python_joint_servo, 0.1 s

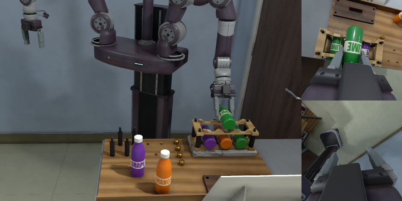R joints 65 18 9 111 0 41 -65, 212 -512 317, 0 0 -100, 0 -100 0, 94. L joints 93 11 62 105 -64 -34 3, 156 488 162, 49 29 -82, 52 -86 0, 51. Torso joints 882. Base. Camera 1273 692 752, -80 -40 -44, -46 89 4
right.servo_j([1.129, 0.317, 0.161, 1.943, 0.000, 0.722, -1.129])
right.gripper.move(0.094)
left.servo_j([1.625, 0.184, 1.088, 1.838, -1.125, -0.593, 0.051])
left.gripper.move(0.051)
torso.move(0.882)
base.move(0.000, 0.000, 0.000)

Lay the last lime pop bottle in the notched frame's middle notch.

left.servo_j([1.623, 0.198, 1.117, 1.812, -1.096, -0.598, 0.020])
left.gripper.move(0.041)
